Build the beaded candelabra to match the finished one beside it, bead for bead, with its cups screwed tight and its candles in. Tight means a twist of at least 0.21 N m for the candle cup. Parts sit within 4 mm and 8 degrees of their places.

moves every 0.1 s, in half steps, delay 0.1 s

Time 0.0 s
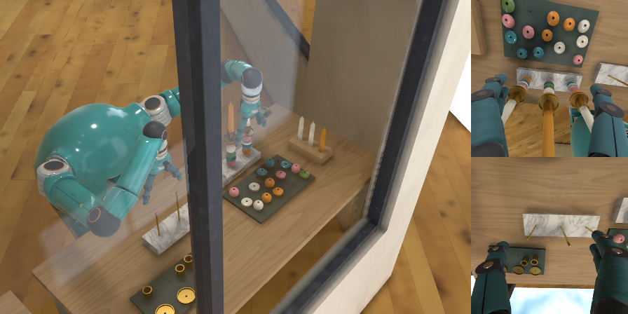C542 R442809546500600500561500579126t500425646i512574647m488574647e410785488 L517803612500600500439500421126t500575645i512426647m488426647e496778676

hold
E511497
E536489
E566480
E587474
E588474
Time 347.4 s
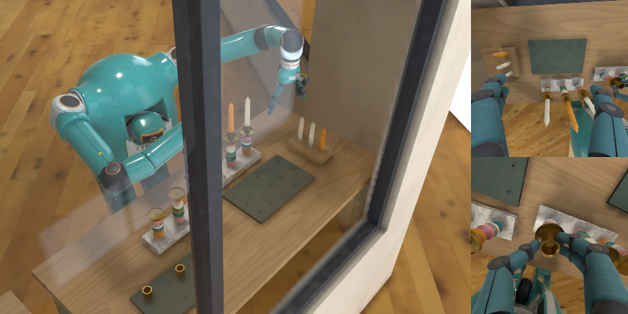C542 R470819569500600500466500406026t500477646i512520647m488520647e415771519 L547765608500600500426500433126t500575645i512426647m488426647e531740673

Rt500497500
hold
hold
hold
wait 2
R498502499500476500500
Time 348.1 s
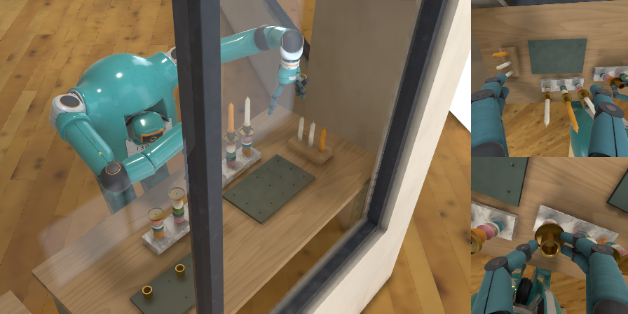C542 R470819569500600500466500406034t500474646i512525647m488525647e415771519 L547765608500600500426500433126t500575645i512426647m488426647e531740673

R498502499500434500500
R500500500500404500500
R500500500500394500500e499486497
R500500500500396500500
R500500500500396500500
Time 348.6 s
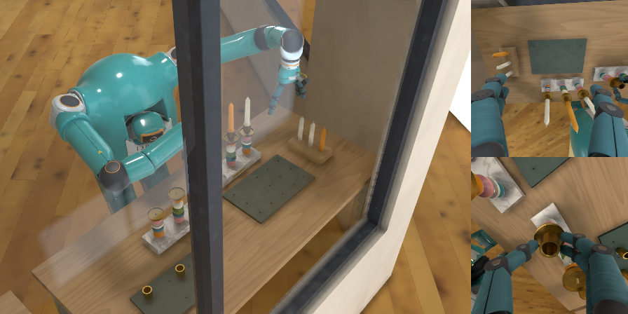C542 R469820569500600500538500408034t500474646i512525647m488525647e415769519 L547765608500600500426500433126t500575645i512426647m488426647e531740673

R500500500500394500500
R501500498500394500500
R501500498500396500500
R500500500500396500500
R500498500500394500500
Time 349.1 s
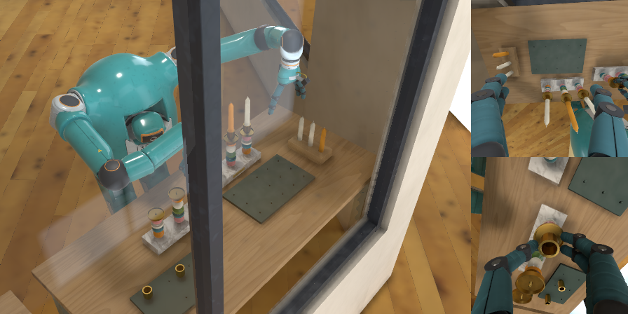C542 R470820569500600500598500482034t500474646i512525647m488525647e415768519 L547765608500600500426500433126t500575645i512426647m488426647e531740673

R500500500500394500500
R500500500500394500500
R500500500500396500500e500488500
R500500500500396500500
R500498500500394500500
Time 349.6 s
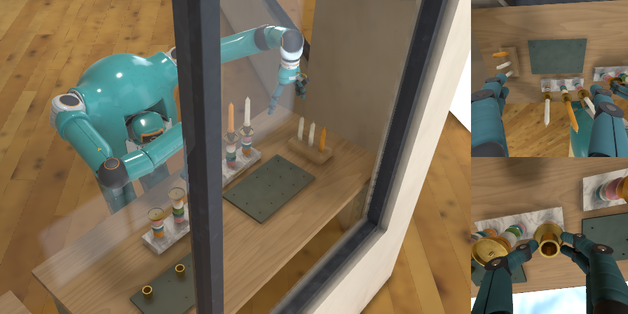C542 R469819569500600500568500573034t500474646i512525647m488525647e414766518 L547765608500600500426500433126t500575645i512426647m488426647e531740673

R500500500500394500500
R502500501500394500500
R501500503499396502500
R501500503500396500500
R500500500500394500500
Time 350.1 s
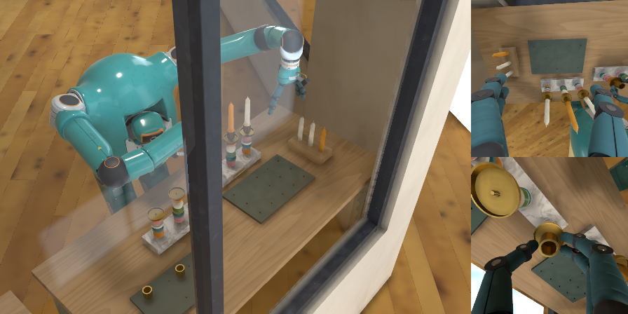C542 R470819569500600500475500597034t500474646i512525647m488525647e415765519 L547765608500600500426500433126t500575645i512426647m488426647e531740673

R499500497500394500500
R499500497500394500500
R500500500500394500500e501490498
R500498500500396500500
R500498500500394500500
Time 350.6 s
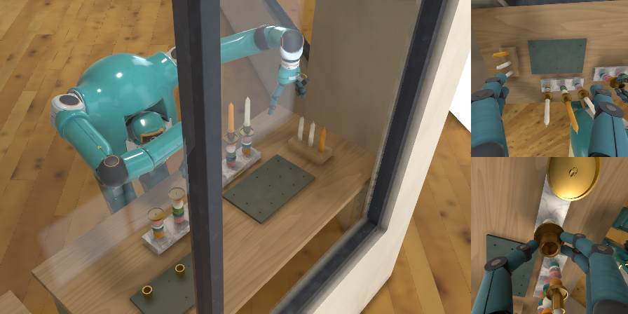C542 R470820569500600500405500531034t500474646i512525647m488525647e415764518 L547765608500600500426500433126t500575645i512426647m488426647e531740673

R500500500500418500500
R500500500500460500500
hold
hold
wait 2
R500502500
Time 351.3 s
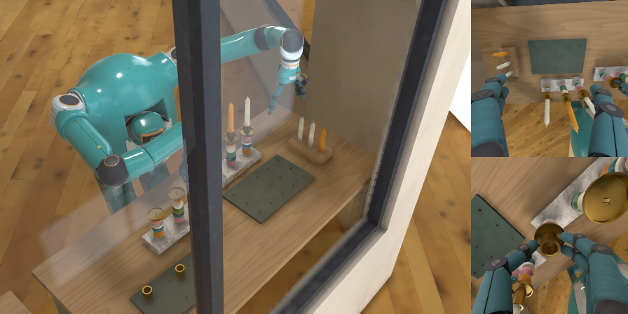C542 R470819569500600500401500484034t500474646i512525647m488525647e415764518 L547765608500600500426500433126t500575645i512426647m488426647e531740673

hold
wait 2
Rt500505500i500494500m500495500
hold
Rt500505500i500494500m500495500
Rt500505500i500494500m500495500
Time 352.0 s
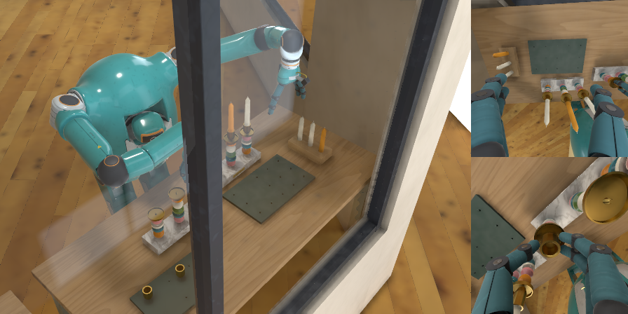C542 R470820569500600500401500484028t500477646i512522647m488522647e415764518 L547765608500600500426500433126t500575645i512426647m488426647e531740673

Rt500501500i500494500m500495500
Ri500499500m500498500
Rt500506498i500495498m500496499
Rt500512496i500492497m500493497
Rt500515494i500489495m500490496
hold
Rt500514495i500489496
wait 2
R500500500500526500500
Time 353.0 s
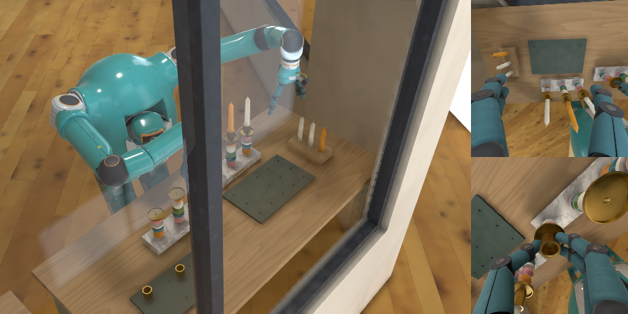C542 R470820569500600500401500484021t500480645i512518647m488518646e415764518 L547765608500600500426500433126t500575645i512426647m488426647e531740673

R499500502500552500500
R499500502500562500500
R499500502500562500500
R499500502500562500500
R499500502500562500500
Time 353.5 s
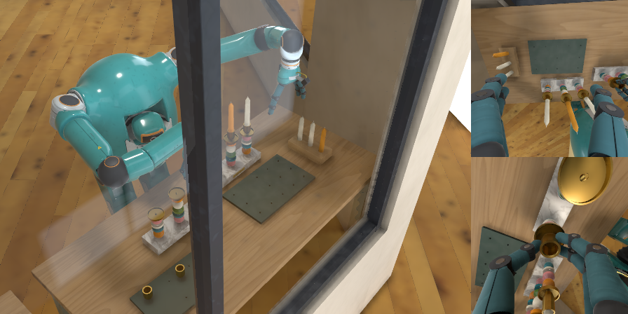C542 R470820568500600500405500533021t500480645i512517647m488518646e415765518 L547765608500600500426500433126t500575645i512426647m488426647e531740673

R499500502500564500500
R499500502500562500500e500496500
R500500500500562500500
R500500500500564500500
R500500500500564500500
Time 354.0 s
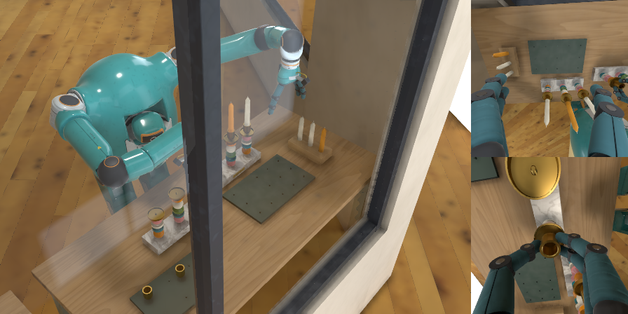C542 R469820568500600500440500580020t500480645i512517647m488518646e414765518 L547765608500600500426500433126t500575645i512426647m488426647e531740673

R500500500498564499500
R500500500498562499500
R500500500500562500500
R500500500501564498500
R500500500501564498500
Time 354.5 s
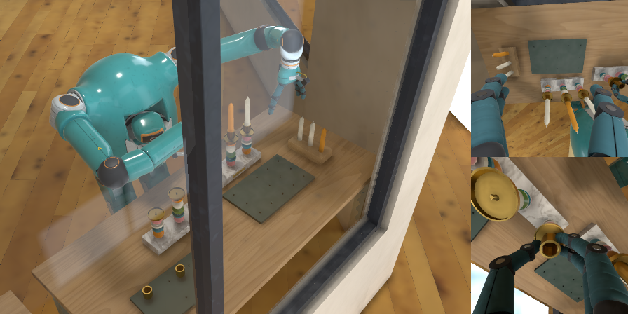C542 R469820568500600500496500600020t500480645i512517647m488518646e414766518 L547765608500600500426500433126t500575645i512426647m488426647e531740673

R502500501500564500500
R502500501500564500500
R500500500500562500500e500496500
R500500500500562500500
R503498499500564500500
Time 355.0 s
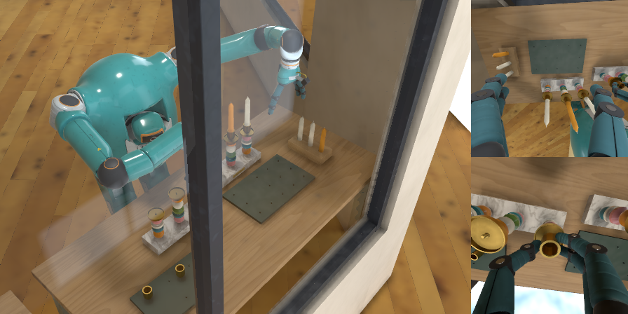C542 R469820568500600500553500585020t500480645i512517647m488518646e414766518 L547765608500600500426500433126t500575645i512426647m488426647e531740673

R503498499500560500500
R503498499500546500500
R503498499500530500500
R503500499501524498500
R503500499501522498500
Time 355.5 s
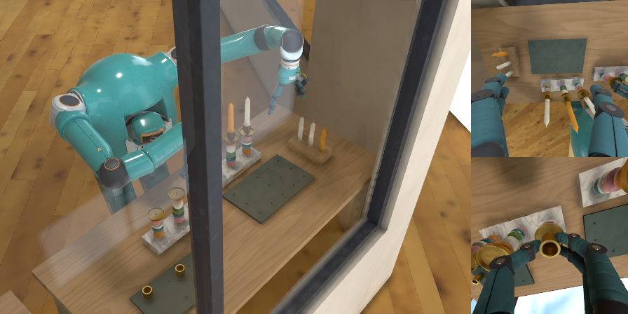C542 R469820569500600500583500555020t500480645i512517646m488518646e415767518 L547765608500600500426500433126t500575645i512426647m488426647e531740673

R503498499500520500500
R503498499500520500500
R503498499500522500500
R503500499498522499500
R503500499498522499500
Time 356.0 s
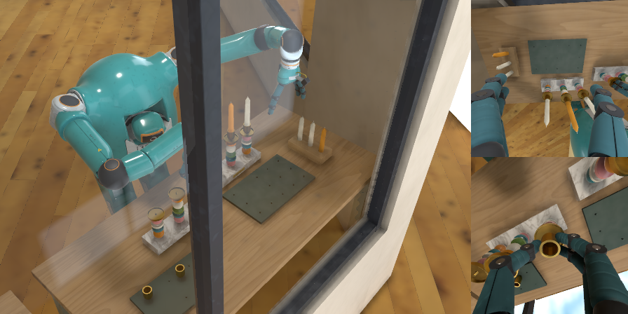C542 R469820569500600500593500538020t500480645i512517646m488518646e414767518 L547765608500600500426500433126t500575645i512426647m488426647e531740673

R503498499500522500500
R503498499500520500500
R503500499501520498500
R503500499501522498500
R503498499500522500500
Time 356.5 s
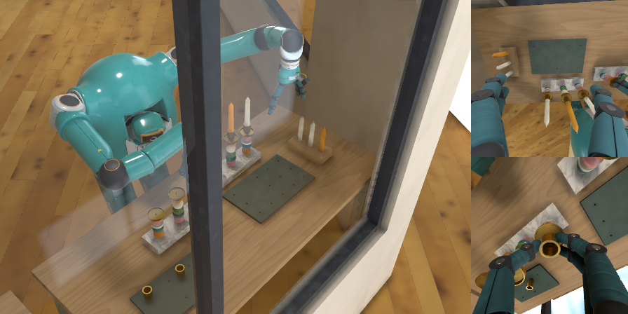C542 R469820569500600500598500519020t500480645i512517646m488518646e415768518 L547765608500600500426500433126t500575645i512426647m488426647e531740673

R503500499500522500500
R503500499500522500500
R503498499500522500500
R503500499500522500500
R500500500500492500500
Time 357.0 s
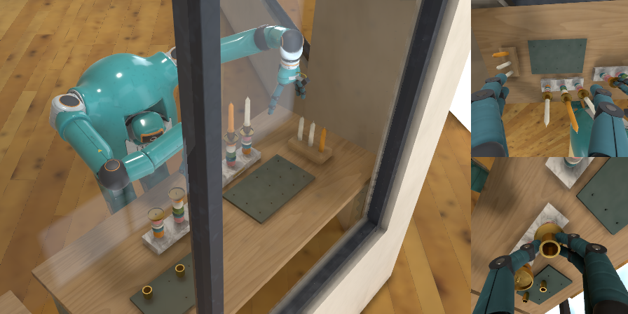C542 R469820569500600500600500499020t500480645i512517646m488518646e415768519 L547765608500600500426500433126t500575645i512426647m488426647e531740673

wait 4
Rt500517493i500488496m500489496
Rt500522490i500484494m500484494
Rt500523490i500483494
Rm500484494
Rt500523490
hold
hold
R502500501500506500500
R502500501500510500500
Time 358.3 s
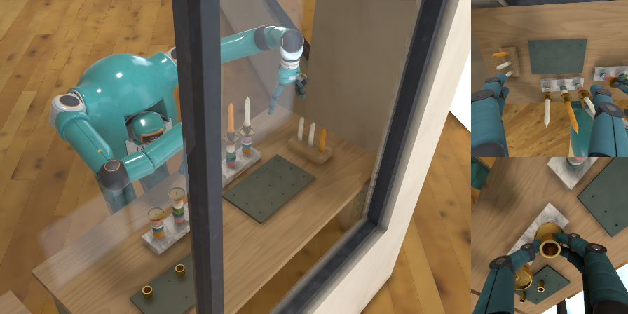C542 R469820569500600500600500504020t500481645i512517647m488517646e415768519 L547765608500600500426500433126t500575645i512426647m488426647e531740673

R500500500500512500500
R500500500500512500500
R500500500500512500500
R500500500500512500500
R500500500500510500500
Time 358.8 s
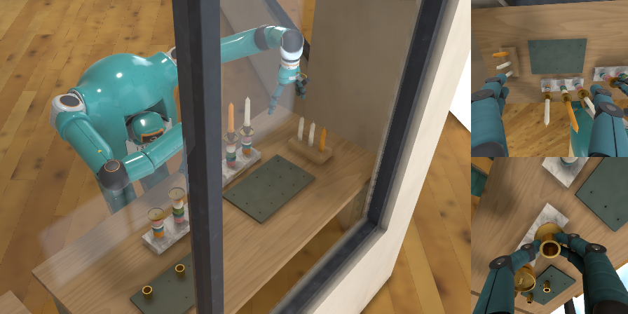C542 R469820569500600500600500494019t500481645i512517647m488517646e414768518 L547765608500600500426500433126t500575645i512426647m488426647e531740673

hold
R500500500500504500500
R501500498500506500500
hold
R500500500499506502500
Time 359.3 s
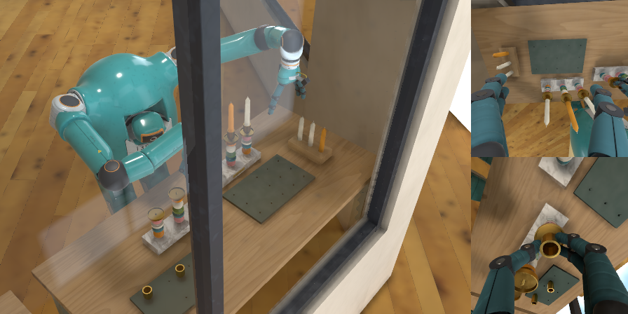C542 R469820569500600500599500489019t500481645i512517647m488517646e414769518 L547765608500600500426500433126t500575645i512426647m488426647e531740673

hold
R500500500500506500500
hold
R501500498500504500500
R501500498500506500500
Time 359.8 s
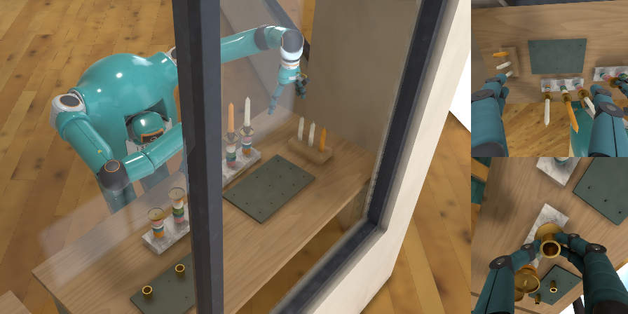C542 R469820569500600500599500485019t500481645i512517647m488517646e414769519 L547765608500600500426500433126t500575645i512426647m488426647e531740673

R500500500500506500500
R500500500500508500500
R500500500500512500500
R501500498500510500500
R501500498500506500500
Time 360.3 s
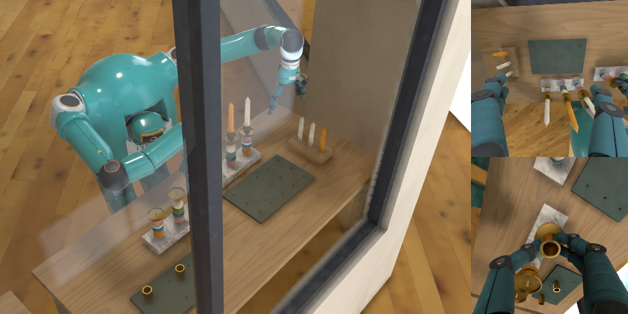C542 R469820569500600500598500479019t500481645i512517647m488517646e414769518 L547765608500600500426500433126t500575645i512426647m488426647e531740673

R501500498499506502500
R501500498499506502500
R501500498500506500500
hold
R501500498500508500500
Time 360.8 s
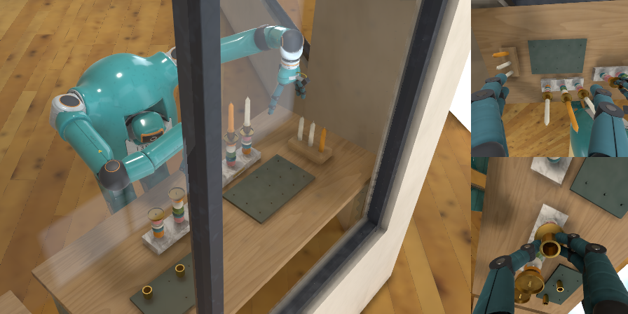C542 R469820569499600500597500475019t500481645i512517647m488517646e414769519 L547765608500600500426500433126t500575645i512426647m488426647e531740673

R501500498500512500500
R501500498500514500500
R501500498500514500500
R501500498500512500500
R501500498500512500500
